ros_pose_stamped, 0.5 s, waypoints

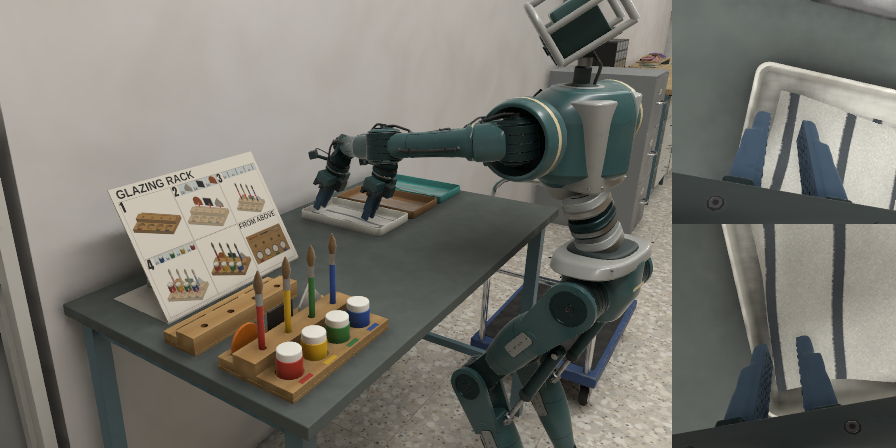R 517 190 51, 29 14 -95, 19 -98 -8, 21. L 689 220 49, 41 13 -90, 18 -98 -6, 24. Base. Camera -578 1359 614, 68 -65 -35, -69 -72 -1
right_pose: {position: {x: 0.5168, y: 0.1901, z: 0.0506}, orientation: {x: -0.983, y: -0.087, z: -0.151, w: 0.056}}
right_gripper: {position: 0.0212}
left_pose: {position: {x: 0.6894, y: 0.2201, z: 0.0489}, orientation: {x: -0.972, y: -0.083, z: -0.213, w: 0.049}}
left_gripper: {position: 0.0237}
base: {forward: 0.0000, left: 0.0000, turn_left: 0.000}

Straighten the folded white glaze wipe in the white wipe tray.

right_pose: {position: {x: 0.5197, y: 0.1929, z: 0.0378}, orientation: {x: -0.983, y: -0.085, z: -0.150, w: 0.065}}
left_pose: {position: {x: 0.6912, y: 0.2210, z: 0.0367}, orientation: {x: -0.972, y: -0.081, z: -0.212, w: 0.058}}
left_gripper: {position: 0.0196}
base: {forward: 0.0000, left: 0.0001, turn_left: 0.000}
